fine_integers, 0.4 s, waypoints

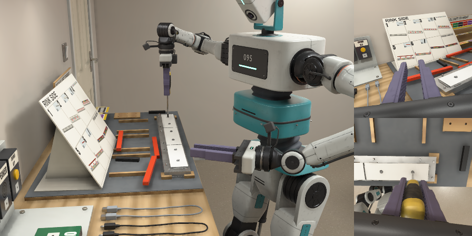R 266 -409 153, 0 -1 -100, -48 -88 1, 29. L 465 213 130, 69 -72 0, -72 -69 0, 24. Base. Camera 972 1128 531, -42 -86 -28, -90 44 -1
26599,-40934,15304,30365,-7810,-14,2884,46545,21292,13017,17510,-7435,17459,2394,0,0,0

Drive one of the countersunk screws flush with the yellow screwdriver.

26612,-40839,15209,30949,5326,-62,1873,46548,21270,12990,17504,-7446,17466,2394,-3,3,4
